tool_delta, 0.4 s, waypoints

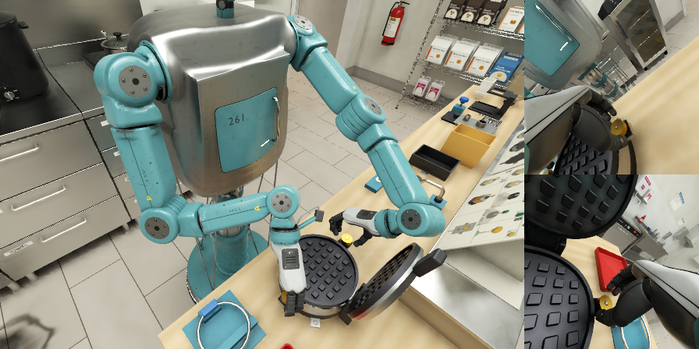R 86 600 259, 0 100 -7, 7 -7 -99, 41, tips 15 19 125, 21 75 126, 4 75 126. L 258 601 422, -5 100 5, 75 7 -66, 42, tips 15 -19 125, 21 -75 126, 4 -75 125. Base. Camera 1495, 3 67 74, 100 -4 0

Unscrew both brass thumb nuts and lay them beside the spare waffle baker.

R500500504500500500501t500500500i500500500m500500500 L500500504500500500501t500500500i500500500m500500500
